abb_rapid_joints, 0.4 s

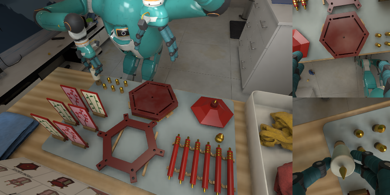R joints 117 29 -68 91 92 -97 -3, 459 66 884, 0 0 -100, 0 100 0, 28, tips 0 -23 145, 12 23 147, -12 22 146. L joints 104 102 -43 102 -68 115 -55, 422 401 1059, 0 0 -100, 0 -100 0, 126, tips 0 75 145, 12 -74 147, -12 -74 147. Torso joints 369. Base. Camera 838 629 1340, -55 -38 -74, -50 86 -7
T_ROB_R: MoveAbsJ [117.2,29.4,-67.9,91.0,91.5,-96.8,-2.8], vmax, fine, tool0;
T_ROB_R: g_MoveTo 28.2;
T_ROB_R: Set_thumb [0.0,-22.6,144.7];
T_ROB_R: Set_index [11.5,23.3,146.7];
T_ROB_R: Set_middle [-11.5,22.2,146.2];
T_ROB_L: MoveAbsJ [103.9,101.6,-43.4,102.4,-68.2,115.2,-55.1], vmax, fine, tool0;
T_ROB_L: g_MoveTo 126.1;
T_ROB_L: Set_thumb [0.0,75.1,145.4];
T_ROB_L: Set_index [11.5,-74.1,146.5];
T_ROB_L: Set_middle [-11.5,-74.1,146.5];
Set_torso [368.8];
Set_base [0.0,0.0,0.0];

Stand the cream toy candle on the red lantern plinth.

T_ROB_R: MoveAbsJ [122.7,27.2,-66.7,85.4,95.4,-99.4,-4.2], vmax, fine, tool0;
T_ROB_R: g_MoveTo 13.7;
T_ROB_R: Set_thumb [0.0,3.9,132.7];
T_ROB_R: Set_index [11.5,1.8,138.8];
T_ROB_R: Set_middle [-11.5,1.5,138.5];
T_ROB_L: MoveAbsJ [104.2,101.5,-43.2,102.3,-68.2,115.6,-55.0], vmax, fine, tool0;
Set_torso [367.1];
